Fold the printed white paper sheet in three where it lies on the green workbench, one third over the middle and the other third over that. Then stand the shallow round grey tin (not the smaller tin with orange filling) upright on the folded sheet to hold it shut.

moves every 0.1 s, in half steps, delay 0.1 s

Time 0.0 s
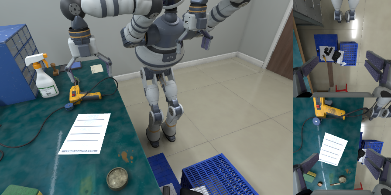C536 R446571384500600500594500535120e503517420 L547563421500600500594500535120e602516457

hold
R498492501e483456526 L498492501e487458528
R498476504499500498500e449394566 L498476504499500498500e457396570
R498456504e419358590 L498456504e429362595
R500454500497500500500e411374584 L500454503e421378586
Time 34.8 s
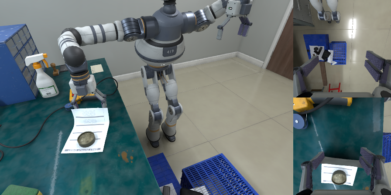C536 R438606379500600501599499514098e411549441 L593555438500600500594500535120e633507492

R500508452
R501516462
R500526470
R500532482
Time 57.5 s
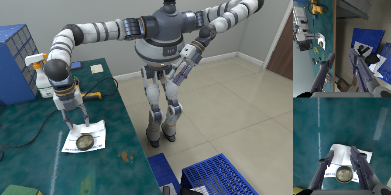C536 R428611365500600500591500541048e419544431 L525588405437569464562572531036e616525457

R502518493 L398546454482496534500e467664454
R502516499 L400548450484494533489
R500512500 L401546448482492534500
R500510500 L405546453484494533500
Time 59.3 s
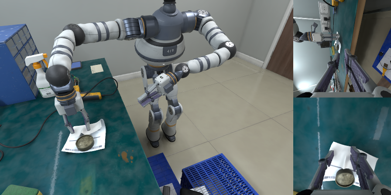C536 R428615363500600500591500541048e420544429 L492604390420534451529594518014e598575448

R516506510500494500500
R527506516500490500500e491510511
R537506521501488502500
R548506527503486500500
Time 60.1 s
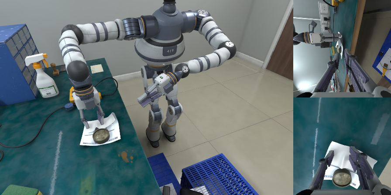C536 R442615371499600499583501555047e417545433 L492604390420534451529594518014e598575448

R538504522502486499500
R533504519502488499500
R530504519502490499500
R519504513
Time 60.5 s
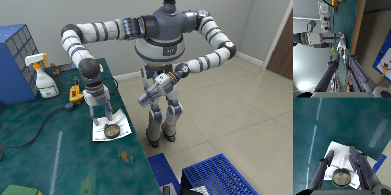C536 R450615375499600499578501562047e417545433 L492604390420534451529594518014e598575448

R508504506
hold
hold
L469488477500506500500
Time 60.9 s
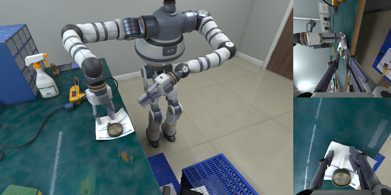C536 R451615376499600499577501563047e417545433 L492604390420534451529594518014e598575448

L439478455500512500500
L420480448
L420496458
L442516474
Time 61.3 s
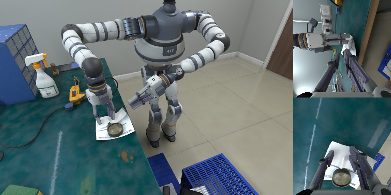C536 R452615376499600499577501563047e417545433 L480601382417534456529594516014e585563443

L468532485
L488542492
R501504502502498499500 L493542495
L495536497
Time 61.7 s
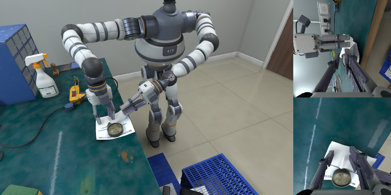C536 R452615376499600500577501563047e417545433 L474608380417534455530594516014e572563443

L495528497
L497524497
L500520497
L500514500
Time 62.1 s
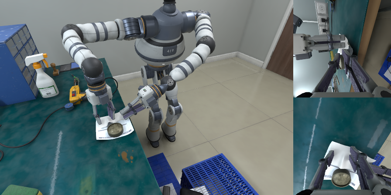C536 R452615376500600500577500564047e417545433 L473612379417533455529594516012e569566444

L500512500e500510500
Le500508500
hold
hold
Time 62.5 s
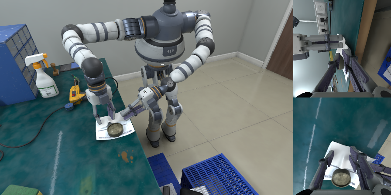C536 R452615376500600500577500564047e417545433 L473614379417534455530594516012e569568444

hold
hold
hold
hold
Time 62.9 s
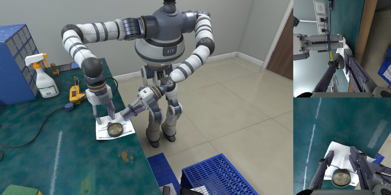C536 R452615376500600500577500564047e417545433 L473614379417534455530594516013e569568444

R501494502500500500504
R500480503500500500512
R498456504
R498438504500502500518 L500502500
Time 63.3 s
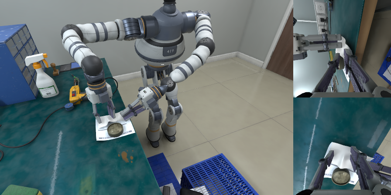C536 R452612377500600500577500564048e417545433 L473614379417534455529594516013e569568444

R506444498499514498500
R515462490499526498514
R520472483497532497500
R521472481497534497506
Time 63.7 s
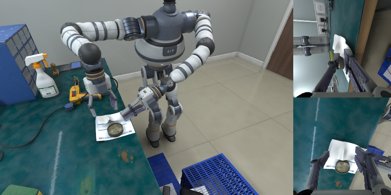C536 R453602376501600498584500555073e416543434 L473614379417534455529594516013e569568444

R518472481496536498500
R521476479496534498500
R531490459496522498500
R539506442
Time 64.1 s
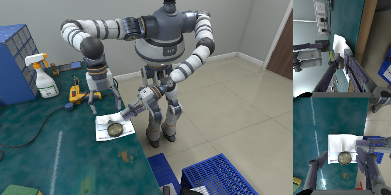C536 R458597372502600495594500534079e419540431 L473614379417534455529594516013e569568444

R536524441500502500500
R528536454500500500503
R516530473
R508518485
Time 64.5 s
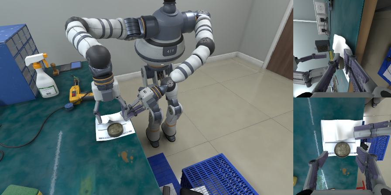C536 R464602361501600496595500531079e429536422 L473614379417534455530594516013e569568444

hold
hold
hold
hold
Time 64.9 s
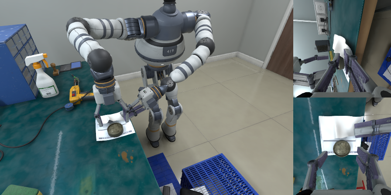C536 R465603360502600495595500532083e430536421 L473614379417534455529594516013e569568444

hold
R500524500500500500495e499514498
R501546502500500500491
R501552502
R500538500500500500489
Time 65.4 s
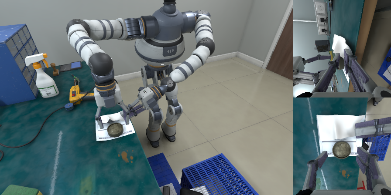C536 R465608360501600495595500531083e430538420 L473614379417534455529594516013e569568444

R499526498
R499520498
R500510500
hold
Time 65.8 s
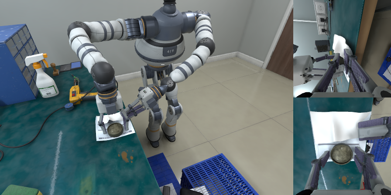C536 R465614360501600496595500531072e431540419 L473614379417534455529594516013e569568444

hold
R500500500499500498482
hold
R500500500500500500500
